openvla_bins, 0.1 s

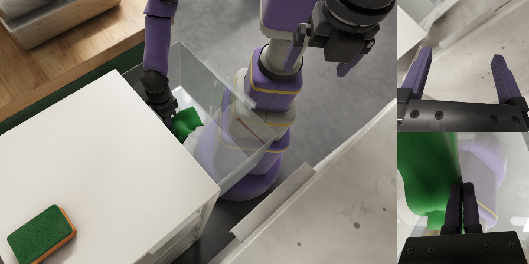R -92 -27 876, 9 57 82, -64 -59 49, 2. L 170 -97 421, -4 43 90, 100 9 0, 68. Camera 1464, 5 -44 -90

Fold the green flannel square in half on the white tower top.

129 126 122 130 125 130 0 128 128 128 128 128 128 255
